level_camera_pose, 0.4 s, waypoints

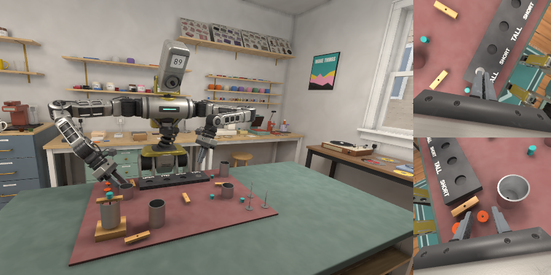R -337 399 748, 66 74 9, 13 0 -99, 42. L -15 320 896, -27 94 -21, -61 0 79, 3. Base. Camera 1269, 1 22 98, 100 -6 0
R416600437566574509513500401042 L496580474473594479439500579003 B500500500

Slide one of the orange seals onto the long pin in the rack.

L496581474473594479439500579000
